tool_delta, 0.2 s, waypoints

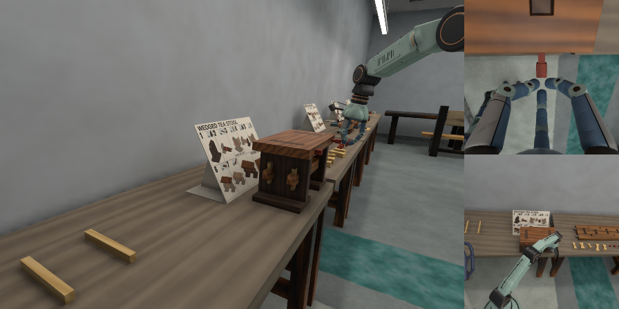R 463 187 1020, -12 99 8, 88 7 47, 11, tips 0 -12 147, 13 7 147, -12 7 147. Base. Camera 399, 1 25 97, 100 -4 0

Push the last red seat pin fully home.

R500500500500500500494t500502500i497498500m502499500
